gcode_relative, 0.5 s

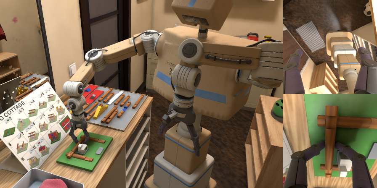R 426 -387 33, 4 2 -100, -45 89 0, 22, tips 0 -19 146, 0 19 146. L 375 163 338, 0 0 -100, 0 -100 0, 126, tips 0 75 146, 0 -74 147. Base. Camera 908 480 841, -65 -60 -48, -69 72 3

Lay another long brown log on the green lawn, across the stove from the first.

T1 G91 G1 X0.2 Y-0.1 Z17.6 A0.0 B0.0 C0.0 S25.6
